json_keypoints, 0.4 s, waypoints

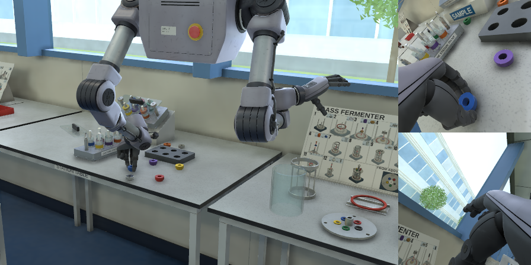R 323 -379 1152, 61 -61 -50, 35 -35 87, 96, tips 15 -12 123, 26 105 124, 5 106 125, -16 106 122, -40 102 103. L 149 341 819, 0 0 -100, -61 -79 0, 29, tips 15 -24 125, 22 -68 126, 5 -68 125, -11 -40 66, -27 -38 59. Base. Camera -1190 -620 1425, 86 43 -27, 45 -89 3
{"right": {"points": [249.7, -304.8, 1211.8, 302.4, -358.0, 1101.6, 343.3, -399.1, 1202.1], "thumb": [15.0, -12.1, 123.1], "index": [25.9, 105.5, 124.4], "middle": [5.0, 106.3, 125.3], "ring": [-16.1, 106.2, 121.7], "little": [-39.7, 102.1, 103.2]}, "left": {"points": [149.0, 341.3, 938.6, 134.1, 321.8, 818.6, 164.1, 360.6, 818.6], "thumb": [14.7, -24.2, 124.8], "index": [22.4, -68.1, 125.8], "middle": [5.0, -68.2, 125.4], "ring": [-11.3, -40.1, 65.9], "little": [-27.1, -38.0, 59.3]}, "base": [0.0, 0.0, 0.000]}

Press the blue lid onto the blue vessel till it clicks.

{"right": {"points": [249.6, -304.9, 1211.8, 302.3, -358.2, 1101.6, 343.2, -399.2, 1202.1], "thumb": [15.0, -11.9, 123.1], "index": [25.9, 105.4, 124.4], "middle": [5.0, 106.2, 125.3], "ring": [-16.1, 106.2, 121.8], "little": [-39.7, 102.0, 103.2]}, "left": {"points": [148.9, 342.4, 942.2, 139.7, 330.2, 822.2, 158.4, 354.5, 822.2], "thumb": [20.8, -68.0, 103.1], "index": [20.4, -46.8, 117.1], "middle": [5.0, -48.9, 115.7], "ring": [-11.4, -40.1, 61.1], "little": [-27.1, -38.0, 55.9]}}
